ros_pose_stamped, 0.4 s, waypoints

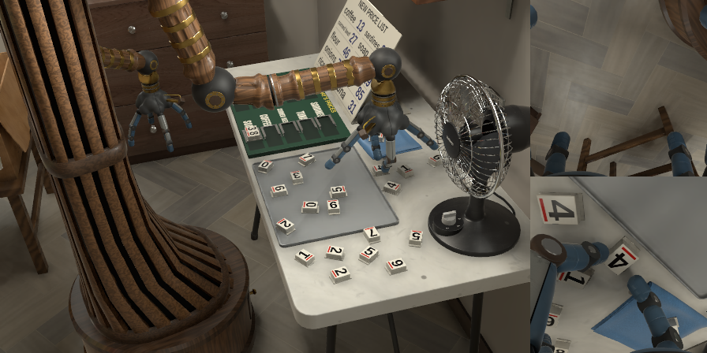R 588 -401 780, 0 0 -100, 26 97 0, 37, tips 0 -28 179, 144 0 159, 0 28 179, -146 0 157. L 198 419 567, 0 0 -100, 0 -100 0, 195, tips 0 110 179, 110 0 179, 0 -110 179, -110 0 179. Base. Camera -242 -1572 1774, 31 75 -58, 90 -44 -8
right_pose: {position: {x: 0.5879, y: -0.4009, z: 0.7801}, orientation: {x: 0.132, y: 0.991, z: -0.001, w: 0.001}}
right_gripper: {position: 0.0366}
right_thumb: {thumb_x: 0.0000, thumb_y: -0.0278, thumb_z: 0.1789}
right_index: {index_x: 0.1440, index_y: 0.0004, index_z: 0.1595}
right_middle: {middle_x: -0.0002, middle_y: 0.0284, middle_z: 0.1787}
right_ring: {ring_x: -0.1461, ring_y: 0.0001, ring_z: 0.1573}
left_pose: {position: {x: 0.1979, y: 0.4188, z: 0.5672}, orientation: {x: -1.000, y: 0.000, z: 0.001, w: 0.000}}
left_gripper: {position: 0.1954}
left_thumb: {thumb_x: 0.0000, thumb_y: 0.1098, thumb_z: 0.1788}
left_index: {index_x: 0.1098, index_y: 0.0000, index_z: 0.1788}
left_middle: {middle_x: 0.0000, middle_y: -0.1098, middle_z: 0.1788}
left_ring: {ring_x: -0.1098, ring_y: 0.0000, ring_z: 0.1788}
base: {forward: 0.0000, left: 0.0000, turn_left: 0.000}

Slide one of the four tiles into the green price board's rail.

right_pose: {position: {x: 0.5858, y: -0.3998, z: 0.7584}, orientation: {x: 0.132, y: 0.991, z: 0.000, w: 0.015}}
right_thumb: {thumb_x: 0.0000, thumb_y: -0.0279, thumb_z: 0.1789}
right_index: {index_x: 0.1464, index_y: 0.0004, index_z: 0.1578}
right_middle: {middle_x: -0.0002, middle_y: 0.0286, middle_z: 0.1787}
right_ring: {ring_x: -0.1456, ring_y: 0.0001, ring_z: 0.1576}
left_pose: {position: {x: 0.1981, y: 0.4186, z: 0.5672}, orientation: {x: -1.000, y: 0.000, z: 0.001, w: 0.001}}
base: {forward: 0.0000, left: -0.0001, turn_left: 0.000}
